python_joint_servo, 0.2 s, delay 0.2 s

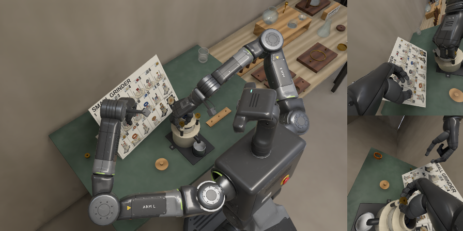R joints 125 27 -101 121 -87 47 -145, 363 48 1003, 0 0 -100, 44 90 0, 15, tips 15 31 124, 24 61 125, 6 62 125, -10 43 56, -22 42 51. L joints 109 60 -73 104 103 -79 3, 469 223 1092, 0 0 -100, -70 71 0, 26, tips 16 -27 124, 24 -67 126, 6 -68 125, -10 -40 66, -22 -39 60. Torso joints 229. Base. Camera -160 529 2078, 44 -37 -82, -65 -76 -1
right.servo_j([2.173, 0.467, -1.768, 2.105, -1.526, 0.817, -2.526])
right.gripper.move(0.015)
right.move_thumb(0.015, 0.031, 0.124)
right.move_index(0.024, 0.061, 0.125)
right.move_middle(0.006, 0.062, 0.125)
right.move_ring(-0.010, 0.043, 0.056)
right.move_little(-0.022, 0.042, 0.051)
left.servo_j([1.904, 1.047, -1.269, 1.823, 1.794, -1.376, 0.056])
left.gripper.move(0.026)
left.move_thumb(0.016, -0.027, 0.124)
left.move_index(0.024, -0.067, 0.126)
left.move_middle(0.006, -0.068, 0.125)
left.move_ring(-0.010, -0.040, 0.066)
left.move_little(-0.022, -0.039, 0.060)
torso.move(0.229)
base.move(0.000, 0.000, 0.000)

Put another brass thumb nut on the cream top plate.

right.servo_j([2.168, 0.467, -1.774, 2.114, -1.542, 0.812, -2.513])
right.gripper.move(0.001)
right.move_thumb(0.016, 0.047, 0.119)
right.move_index(0.022, 0.051, 0.121)
right.move_middle(0.006, 0.056, 0.122)
right.move_little(-0.021, 0.041, 0.051)
left.move_thumb(0.015, -0.026, 0.124)
left.move_ring(-0.010, -0.041, 0.065)
left.move_little(-0.021, -0.039, 0.060)
